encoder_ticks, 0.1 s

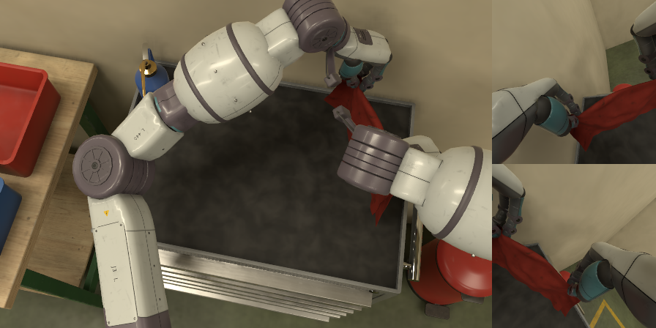R joints 166 34 -100 114 -82 115 -49, 631 -113 178, 0 0 -100, 50 -86 0, 0, tips 21 47 154, 30 63 155, 6 59 153. L joints 135 28 -70 82 97 -79 -4, 820 -15 180, 0 0 -100, -50 87 0, 0, tips 22 -58 150, 35 -69 155, 5 -65 153. Torso joints 280. Camera 271 101 1030, 36 8 -93, 20 -98 -1
3936,2430,906,3343,1114,3354,1489,0,21,47,154,30,63,155,6,59,153,3587,2366,1257,2975,3154,1153,2003,0,22,-58,150,35,-69,155,5,-65,153,280

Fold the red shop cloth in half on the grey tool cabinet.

3927,2417,908,3358,1121,3349,1520,0,26,85,136,28,36,142,7,50,148,3572,2392,1260,3009,3151,1159,2009,0,25,-82,138,29,-45,144,7,-55,148,280
